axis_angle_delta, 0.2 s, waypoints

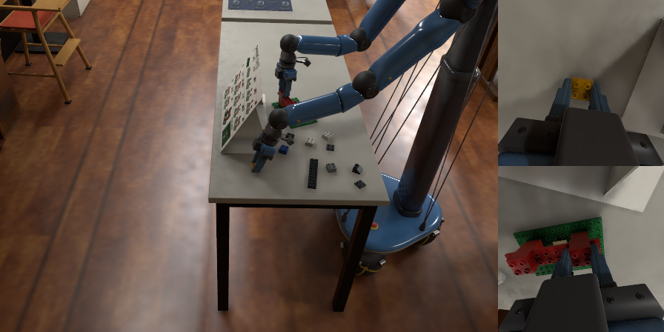R 558 -75 91, 0 0 -100, 39 -92 0, 30. L 686 325 23, 31 3 -95, 10 -100 0, 30. Base. Camera 777 1620 1203, -4 -74 -67, -100 2 4

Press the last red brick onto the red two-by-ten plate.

right position: -0.1 0.0 -0.3; rotation: -0.07 0.98 0.18 0.2; gripper: 0.0
left position: 0.2 0.0 -0.1; rotation: -0.05 0.96 0.26 0.2; gripper: 0.0
base: 0.0 0.0 0.0
